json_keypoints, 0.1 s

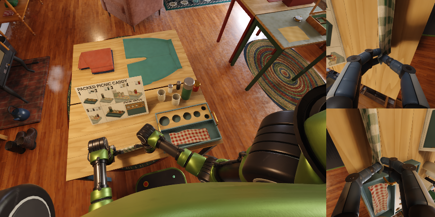R 353 10 877, 38 0 -93, 93 -2 38, 0, tips 0 -6 143, 12 8 145, -12 7 146. L 344 238 877, 37 -1 -93, -93 3 -37, 0, tips 0 6 143, 12 -7 146, -12 -7 145. Base. Camera 92 -14 1814, 45 -11 -89, -23 -97 0
{"right": {"points": [308.1, 10.8, 987.9, 343.9, 10.5, 873.0, 362.4, 10.1, 880.5], "thumb": [0.0, -6.3, 142.9], "index": [11.5, 7.9, 144.9], "middle": [-11.5, 6.6, 145.9]}, "left": {"points": [299.6, 238.6, 988.5, 335.1, 237.9, 873.5, 353.6, 237.4, 880.9], "thumb": [0.0, 6.5, 143.2], "index": [11.5, -6.5, 145.9], "middle": [-11.5, -7.1, 144.9]}, "base": [0.0, 0.0, 0.000]}

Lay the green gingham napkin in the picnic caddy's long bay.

{"right": {"points": [299.0, 10.3, 997.5, 340.2, 9.8, 884.4, 358.4, 9.4, 892.8], "thumb": [0.0, 3.7, 138.1], "index": [11.5, 0.3, 141.2], "middle": [-11.5, -4.2, 140.9]}, "left": {"points": [290.5, 239.1, 998.0, 332.0, 238.0, 884.9, 350.1, 237.5, 893.3], "thumb": [0.0, -3.1, 139.0], "index": [11.5, 3.8, 141.4], "middle": [-11.5, -0.7, 142.4]}, "base": [0.1, 0.2, 0.000]}
